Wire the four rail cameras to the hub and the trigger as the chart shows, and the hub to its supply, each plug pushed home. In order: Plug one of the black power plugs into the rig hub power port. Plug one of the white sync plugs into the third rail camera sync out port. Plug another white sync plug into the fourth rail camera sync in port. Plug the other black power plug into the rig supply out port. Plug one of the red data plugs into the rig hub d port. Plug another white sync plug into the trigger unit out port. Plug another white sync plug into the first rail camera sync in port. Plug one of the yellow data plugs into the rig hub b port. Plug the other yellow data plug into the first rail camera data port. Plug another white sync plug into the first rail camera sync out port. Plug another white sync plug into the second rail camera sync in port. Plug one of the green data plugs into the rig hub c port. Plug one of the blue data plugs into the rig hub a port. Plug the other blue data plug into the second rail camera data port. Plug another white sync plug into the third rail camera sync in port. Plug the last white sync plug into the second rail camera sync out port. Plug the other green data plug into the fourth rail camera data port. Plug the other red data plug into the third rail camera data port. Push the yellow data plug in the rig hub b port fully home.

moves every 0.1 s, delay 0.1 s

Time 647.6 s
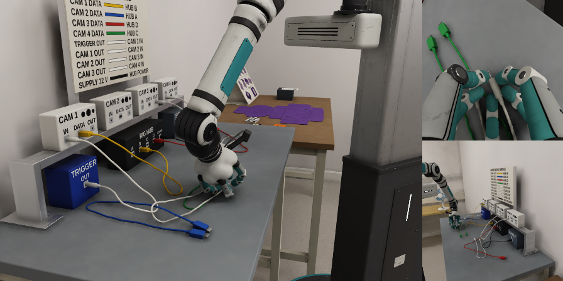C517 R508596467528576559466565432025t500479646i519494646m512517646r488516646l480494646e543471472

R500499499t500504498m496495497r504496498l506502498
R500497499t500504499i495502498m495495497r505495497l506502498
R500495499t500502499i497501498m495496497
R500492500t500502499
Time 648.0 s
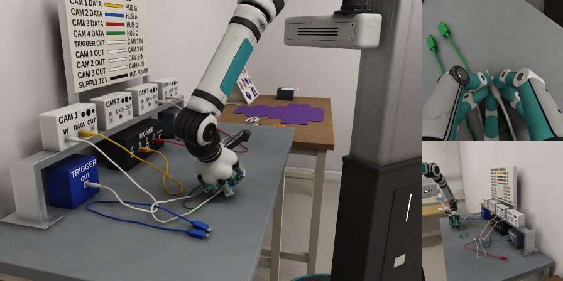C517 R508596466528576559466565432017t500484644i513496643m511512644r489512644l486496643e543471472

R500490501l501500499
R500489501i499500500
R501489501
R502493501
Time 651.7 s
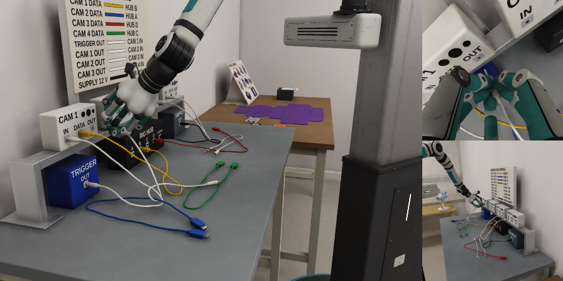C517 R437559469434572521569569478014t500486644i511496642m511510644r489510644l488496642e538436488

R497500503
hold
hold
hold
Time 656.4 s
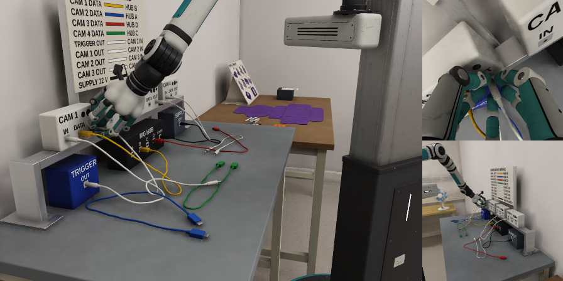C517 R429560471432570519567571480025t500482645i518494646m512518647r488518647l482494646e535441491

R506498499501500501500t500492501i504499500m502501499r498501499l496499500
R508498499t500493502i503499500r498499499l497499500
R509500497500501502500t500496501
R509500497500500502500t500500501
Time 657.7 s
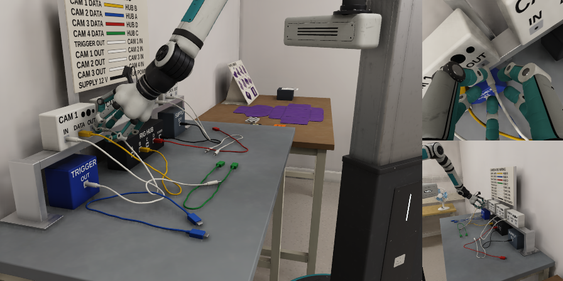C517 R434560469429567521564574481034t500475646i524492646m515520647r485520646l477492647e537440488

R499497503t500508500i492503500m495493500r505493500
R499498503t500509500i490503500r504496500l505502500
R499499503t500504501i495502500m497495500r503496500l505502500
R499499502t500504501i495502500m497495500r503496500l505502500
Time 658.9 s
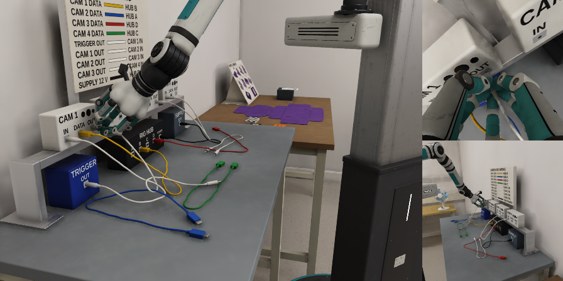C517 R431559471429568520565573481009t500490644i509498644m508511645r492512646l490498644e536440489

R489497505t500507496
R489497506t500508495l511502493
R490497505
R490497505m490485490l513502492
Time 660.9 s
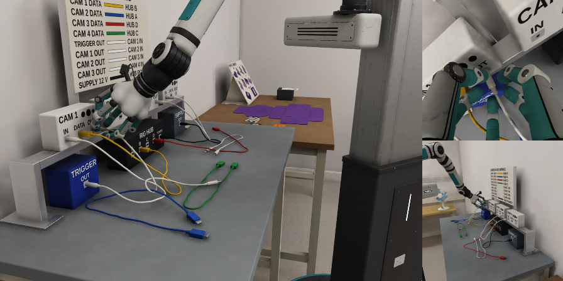C517 R432559471429567521564574481034t500476646i522494646m514521647r485521647l477494646e536440489

R506486500500501500500t500499501
R511476499500503500500t500498501i503499501m501501500r499501500l497499501
R519474497499511498500t500498500
R528480496498520496500
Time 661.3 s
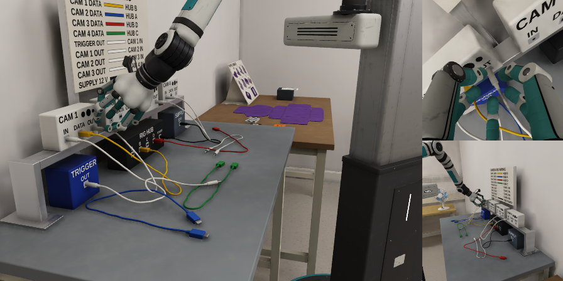C517 R435553470430567523564574478037t500474647i525492647m515522647r485521647l475492647e538435489

R536485496498526495500t500497500i502499500m502502500r498502500l498499500
R541488498497531495500t500499500i501499500m501501500r499501500
R546488498496534494500t500497500i503499500m502503500r498503500l497499500
R549487498495536494500
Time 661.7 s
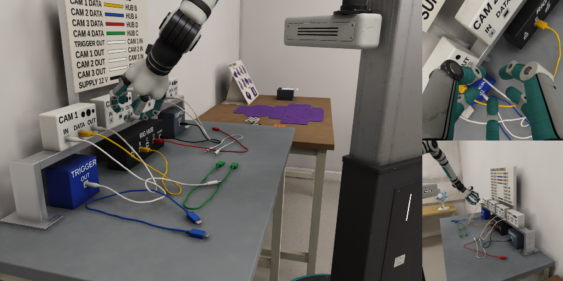C517 R451547469448573544554568451041t500471647i527491647m517523647r483523647l473491647e544430484

R548488498495535495500
R542490498495532496500m501501500r499501500
R531494499496525497500
R521497501497517498500
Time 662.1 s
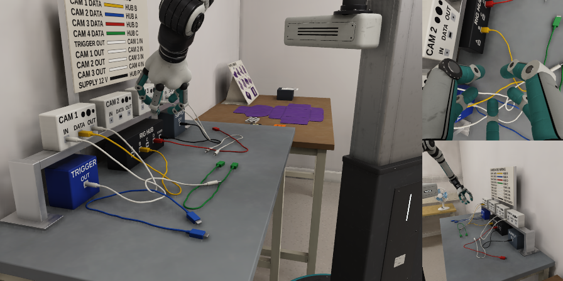C517 R470542468477579556528561426046t500469647i529491647m518525647r482525647l471491647e547427480

R513498501498510499500
R508498501499506499500
hold
hold
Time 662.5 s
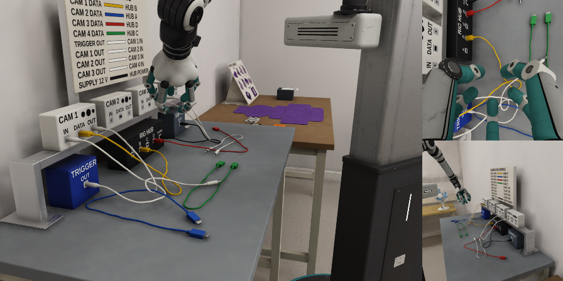C517 R475542468486581557519559421046t500469647i529491647m518525647r482525647l471491647e548426480

R501499502
hold
hold
B498506500
B495515500
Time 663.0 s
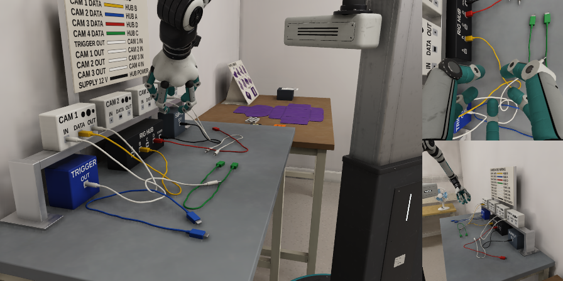C517 R475542468486581557519559421046t500469647i529491647m518525647r482525647l471491647e548427480

B493523500
B492527500
B492525500
B494517500
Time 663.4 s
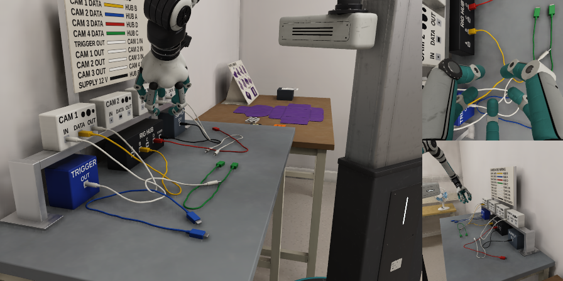C517 R468542462486581557519559421046t500469647i529491647m518525647r482525647l471491647e541427474

hold
hold
hold
hold
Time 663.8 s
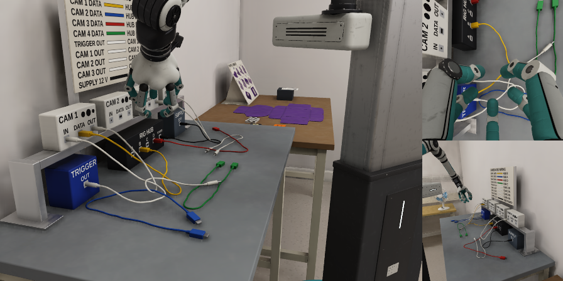C517 R466542458486581557518559421046t500469647i529491647m518525647r482525647l471491647e539426471

hold
hold
hold
hold
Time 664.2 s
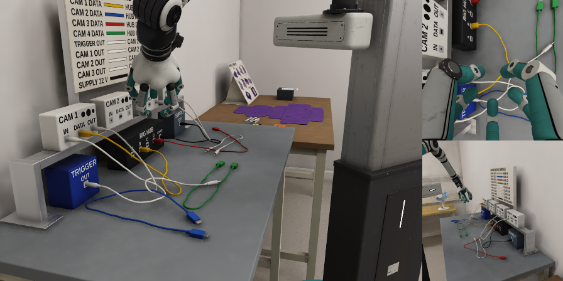C517 R466542459486581557519559421046t500469647i529491647m518525647r482525647l471491647e538427471

R510498508499511500500t500498500i502499500m501501500r499501500l498499500
R519498514498524500500i501499500
R525499519498535500500t500499500
R530502521497542500500l500500499
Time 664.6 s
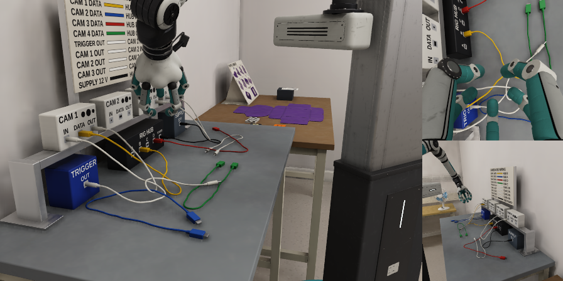C517 R470542461496582558505558418048t500468647i530490647m519526647r481526647l470490647e538426472

R534515522497545500500
R535530522498544500500i499501500m499499500l501501500
R533542521499538500500t500501500r501499500
R529548519499532500500
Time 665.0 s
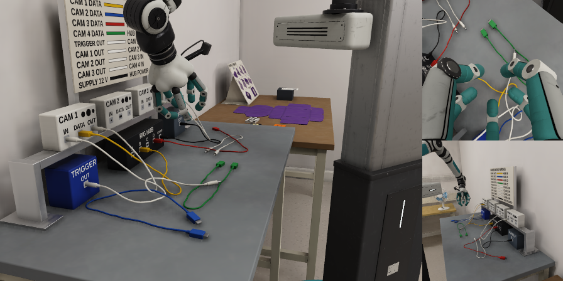C517 R484548470529584547455555429048t500468647i530490647m519526647r481526647l470490646e533428479

R526551517500527500500
R523551515500523500500t500499500i501499500m501501500r500501500
R519546512499517500500t500499500
R514539508499511500500i502499500r499501500l499499500
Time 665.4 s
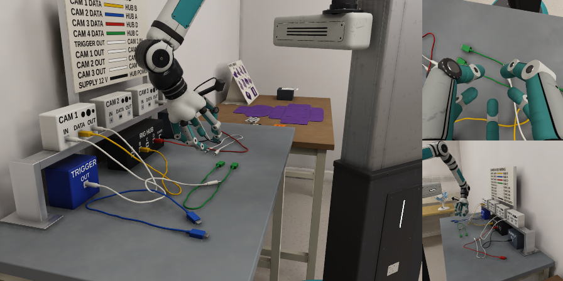C517 R496570476545584531430555454047t500469647i529491647m518525647r482525647l470491647e526438484

R509527504
R506517502500502501500
R503509501
R503506501499501500500
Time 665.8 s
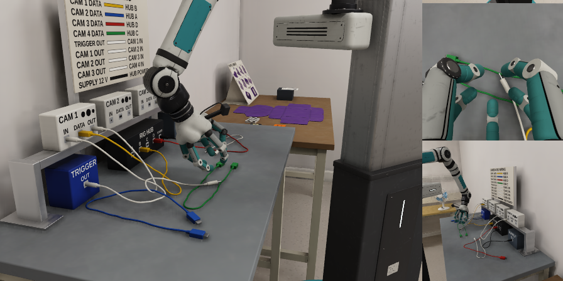C517 R500583478548584526426555462049t500468647i531490647m519526647r481526647l469490647e523446485

hold
R501500501500500500500
hold
hold
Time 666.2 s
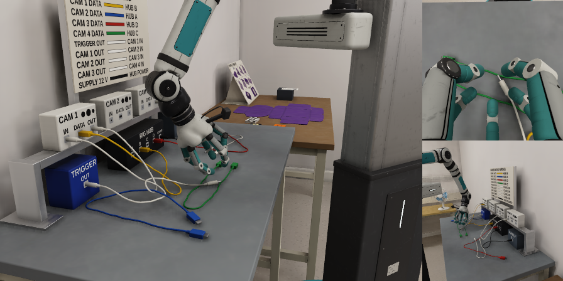C517 R501585478548584525425554462049t500468647i531490647m519526647r481526647l469490647e522447485

R500511500500501500500t500503500i496501500m498497500r502497500l503501500
R500523500500502500500t500503499i495502498m497496498r503496498l505502498
R501525500500502500500t500501500i498501500m499499500r501499500l502501500
R500519500t500503500i497501500m498497500r502498500l503501500
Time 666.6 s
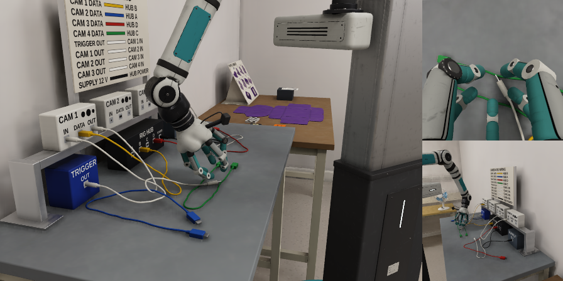C517 R501590478549584525425555463044t500470646i529490647m518524647r482524646l471490647e521452485

R499513500t500504501i497501501m498497501r502498501l503501501
R499509500t500506500i496502500m497496500r503496500l505502500
R499507499t500505500i495502500m497496500r503496500l505502500
R499507499t500506500i494502500m496497501r503497501l506502500
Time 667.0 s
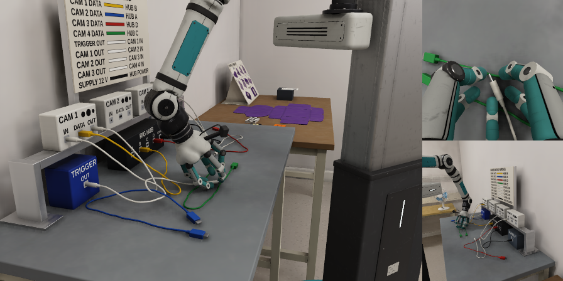C517 R500596478549584524424555464035t500474647i525492647m515519646r484520646l475492647e521458484

R499506499t500505500m497499501r505497501l505502500
R499505499t500505500i495501500m497500502r504500502l505502500
R500505500t500505500i494502500m497501502r504501502l506502500
R500504501t500505500i494502500m498504502r504502502l506502500
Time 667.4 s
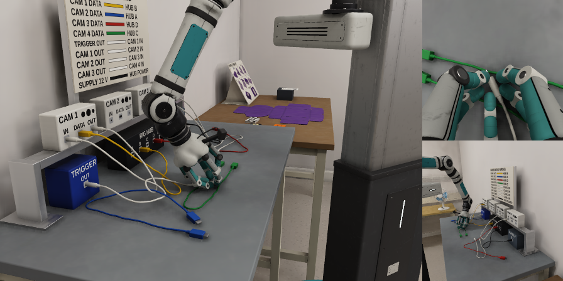C517 R498598477549584524424554464019t500481647i520494647m512510644r487510645l481494647e521461484

R502504501t500505500i494502499m500507502r505502502
R502505501t500504498i494502497m495501500r505502500l506502497
R503503501t500505497i492503495m493499499r507499498l509503495
R503500501i493503496m493499499
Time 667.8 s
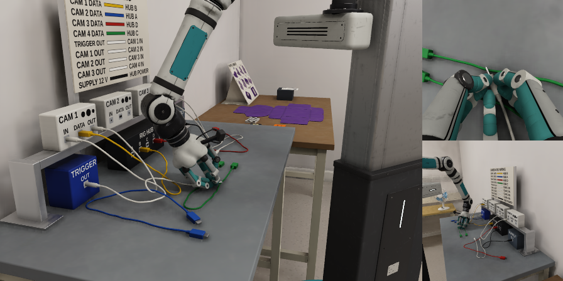C517 R498598477549584524424554464011t500486647i514495647m512507644r489506645l485494648e520462484

R503497501l507504496
R503495501
R503496501
hold
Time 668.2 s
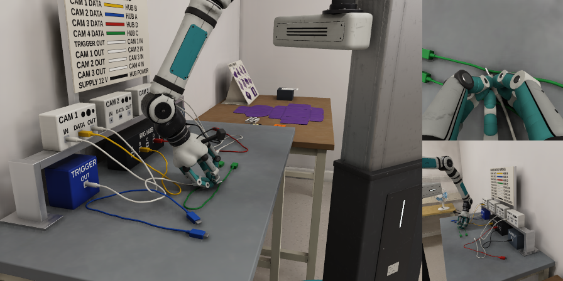C517 R498597477549584524424554464010t500489645i511495645m511509645r489508645l489495646e521460484

hold
hold
R495499508
R489498516
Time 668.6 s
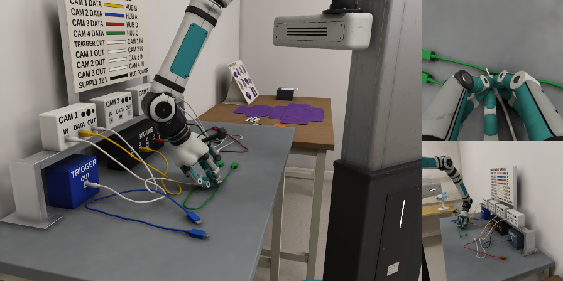C517 R498597477549584524424555464010t500489645i511496645m511509645r489508646l489495645e521460484

R485498521
R484498522
R484499522
R485500522
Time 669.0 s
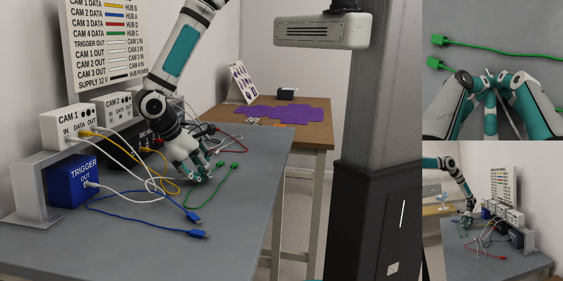C517 R491597486549584524424555464010t500489645i511496645m511509645r489509646l489495645e518461490

R486501521
R488501520
R494499513t500499500i499501499m495499498r504500498l502501498
R501497506t500497501i502500500m497502500r502502500l498500500
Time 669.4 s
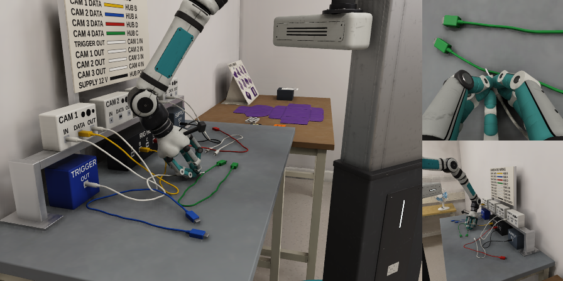C517 R485597494549584524424555464010t500489645i511496645m511509645r489509646l489496645e517465495

R505496502t500492502i508498502m501507501r499507501l492498501
R505495502t500495502i505499501m499505501r501504501l495499501
R504494502t500494501i506498501m501507500r500507500l494499501
R503494502t500493500i507498500m502508500r497508500l493498501
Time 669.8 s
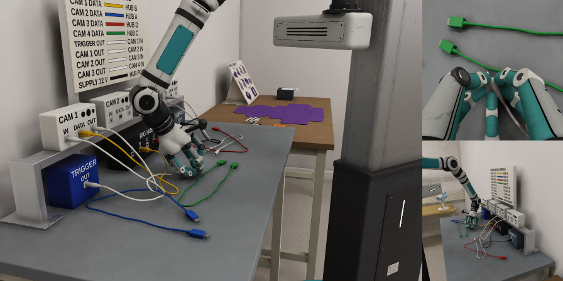C517 R487596495549584524424554464021t500482647i517494646m512514647r488514647l483494646e516462496

R502492501t500490500i509497500m505511499r495511499l491497500
R502490500499500502500t500499500i501500500m501503500r499503500l499500500
R503491500495500510500t500499500i502500500m501501500r499500500l498499500
R506493501491500518500t500497500i504499500m502501500r498500500l496499500
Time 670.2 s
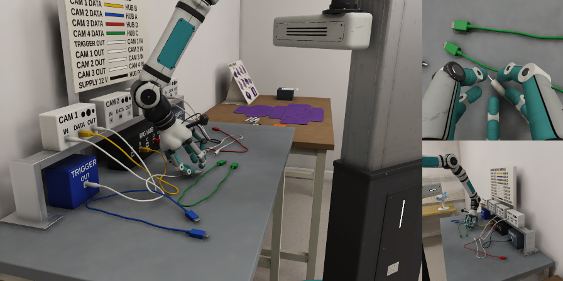C517 R487593496546586523423552463036t500476647i523492646m515522646r485522646l477493646e517458497

R505494502489500524500t500492500i508497500m504504500r496504500l492497500
R504496502488500525500t500492500i508497500r496505500l492498500
R502496501490500520500
R501497501494501513500
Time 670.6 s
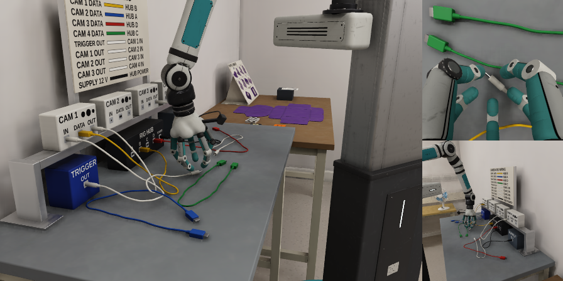C517 R488591496516598508411517457046t500468646i530490646m518525646r482525646l471491646e520439500

R500499500497500508500m501501500
R501500500498500504500
R501499500499500502500
hold
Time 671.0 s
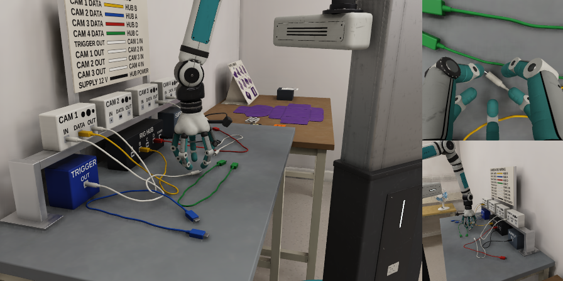C517 R487591496505600503410506457049t500467646i531490646m519526646r481526646l469490646e521434502

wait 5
R501499499
hold
hold
hold
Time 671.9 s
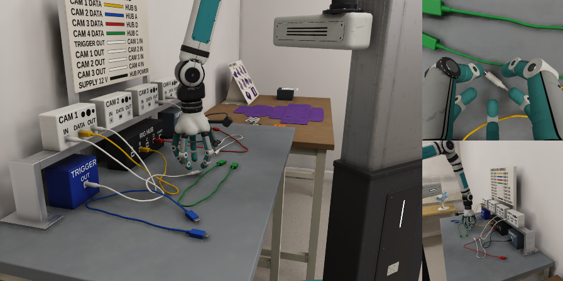C517 R487591495505600503410506457049t500467646i531490646m519526646r481526646l469490646e521434501

R499483500500493500500
R498471500500486500500
R500484502499485500500
R504506504500488500500
